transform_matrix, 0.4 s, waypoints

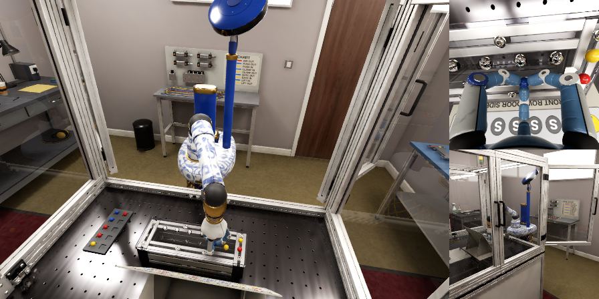R 647 160 940, 0 0 -100, 61 79 0, 13, tips 0 -15 132, 12 8 132, -12 7 132. Base. Camera 1169 209 1682, -85 -5 -52, -9 100 5
matrix: -0.790 0.613 0.000 0.647 0.613 0.790 0.002 0.160 0.001 0.001 -1.000 0.940; gripper: 0.013; thumb: 0.000 -0.015 0.132; index: 0.012 0.008 0.132; middle: -0.012 0.007 0.132
base: 0.000 0.000 0.000

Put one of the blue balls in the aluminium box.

matrix: -0.790 0.613 0.000 0.647 0.613 0.790 0.002 0.160 0.001 0.001 -1.000 0.939; gripper: 0.015; thumb: 0.000 -0.016 0.132; index: 0.014 0.008 0.132; middle: -0.013 0.007 0.132
